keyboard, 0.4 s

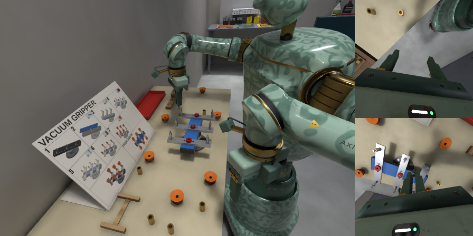R -21 381 696, -2 100 1, -34 -1 94, 9. L 140 384 268, 0 100 1, 93 0 38, 74. Base. Camera 566, -4 55 83, 100 7 0

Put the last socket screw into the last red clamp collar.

R> d19 s75 q16 x9
